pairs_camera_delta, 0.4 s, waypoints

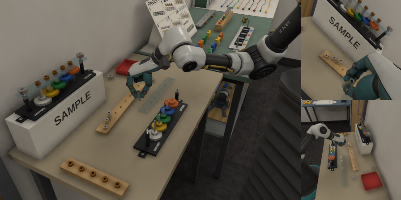R -39 -21 858, -7 82 57, -98 -17 13, 4, tips 15 36 124, 24 55 125, 6 56 125, -10 43 56, -22 42 51. Base. Camera 608, 0 -81 -59

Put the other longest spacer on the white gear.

position x=+54 y=+61 z=-67 rotation rx=-0.1 ry=-7.4 rz=-5.2 grip=-4 thumb thumb_x=+1 thumb_y=+10 thumb_z=-4 index index_x=-1 index_y=-6 index_z=-2 middle middle_x=+0 middle_y=-6 middle_z=-3 ring ring_x=-1 ring_y=+0 ring_z=+0 little little_x=+1 little_y=-1 little_z=+1 | base forward=+0 left=+0 turn_left=+0.0
